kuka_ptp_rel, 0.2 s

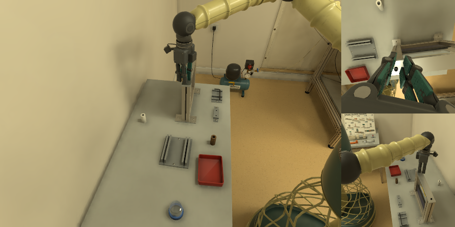R joints 119 43 62 98 110 81 -118, 770 -218 262, 0 0 -100, -23 -97 0, 19. Torso joints 630. Base. Camera 530 510 799, 28 -65 -71, -93 -36 -3

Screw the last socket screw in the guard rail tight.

PTP_REL {A1 -0.85, A2 0.02, A3 1.24, A4 -0.04, A5 -0.53, A6 0.61, A7 -12.68}
